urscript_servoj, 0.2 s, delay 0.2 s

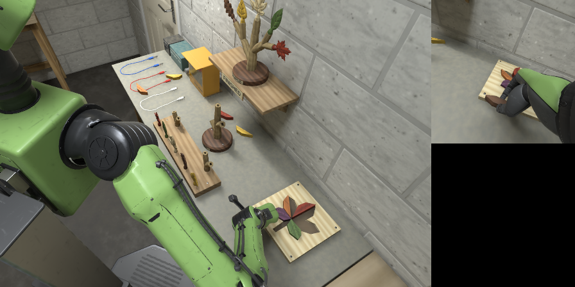R joints -43 54 107 -34 95, 294 -421 76, 15 20 -97, 74 -68 -2, 3, tips 15 34 125, 15 60 125, 7 44 63, -10 42 56. Torso joints 907. Base. Camera -156 -438 986, 60 24 -77, 37 -93 0
servoj([-0.7591, 0.9345, 1.8608, -0.6013, 1.6628])
rq_move(246)
set_thumb([0.015, 0.034, 0.125])
set_index([0.015, 0.060, 0.125])
set_middle([0.007, 0.044, 0.063])
set_ring([-0.010, 0.042, 0.056])
set_torso([0.907])
set_base([0.000, 0.000, 0.0000])

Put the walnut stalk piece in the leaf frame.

servoj([-0.6724, 0.8796, 1.8726, -0.8431, 1.7998])
rq_move(255)
set_thumb([0.016, 0.046, 0.120])
set_index([0.017, 0.049, 0.121])
set_ring([-0.010, 0.041, 0.057])
set_base([0.000, 0.000, 0.0005])
